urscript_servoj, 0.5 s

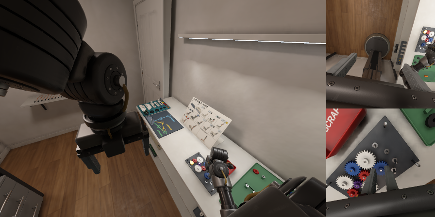R joints -5 4 26 110 17 -109 72, 332 -445 50, 0 0 -100, -92 40 0, 20. L joints 141 4 -93 119 -60 43 -144, 317 -1 537, 0 0 -100, 0 -100 0, 110. Torso joints 935. Base. Head -23 34. Camera 132 -34 799, 76 -32 -57, -39 -92 0
servoj([-0.0795, 0.0652, 0.4560, 1.9257, 0.2919, -1.8955, 1.2550]) # right
rq_move(209) # right
servoj([2.4657, 0.0629, -1.6275, 2.0785, -1.0408, 0.7578, -2.5064]) # left
rq_move(0) # left
set_torso([0.935])
set_base([0.000, 0.000, 0.0000])
set_head([-0.3985, 0.6006])

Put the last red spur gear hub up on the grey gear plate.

servoj([-0.0268, 0.1205, 0.6813, 1.8608, 0.3209, -1.9301, 1.0379]) # right
rq_move(195) # right
set_base([0.000, 0.000, 0.0001])
